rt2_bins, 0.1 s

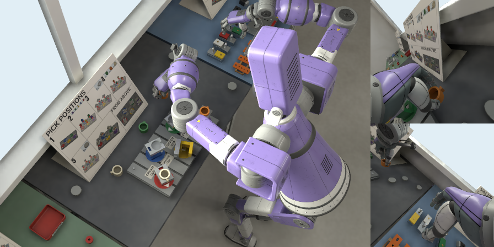R 440 -391 183, 0 0 -100, 98 18 0, 63, tips 15 8 125, 23 86 125, 6 86 126, -10 40 66. L 571 -37 83, 0 0 -100, -37 -93 0, 31, tips 15 -22 124, 24 -68 125, 6 -69 125, -10 -41 57. Base. Camera 32 742 1623, 22 -40 -89, -85 -52 2

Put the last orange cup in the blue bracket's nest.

0 128 128 128 128 128 128 88 128 128 128 128 128 128 128 128 128 128 128 128 125 134 140 129 126 114 212 128 128 128 128 128 128 128 128 128 128 128 128 128 128 128
